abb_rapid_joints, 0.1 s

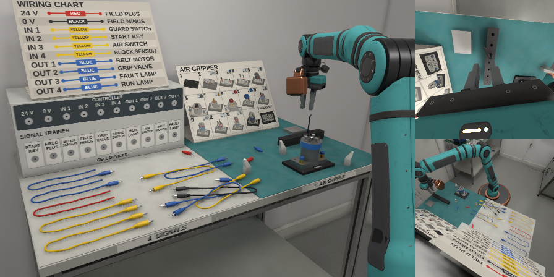R joints 8 18 78 -2 83 -136, 832 -114 132, 0 -4 -100, -79 -62 2, 23. Base. Camera -397 497 485, 92 -17 -35, -17 -98 2
MoveAbsJ [7.8,17.8,78.2,-2.2,83.4,-135.8], vmax, fine, tool0;
g_MoveTo 23.5;
Set_base [0.0,0.0,0.0];

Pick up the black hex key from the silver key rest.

MoveAbsJ [10.1,20.4,74.8,2.6,91.6,-156.0], vmax, fine, tool0;
Set_base [-0.1,-0.1,0.0];
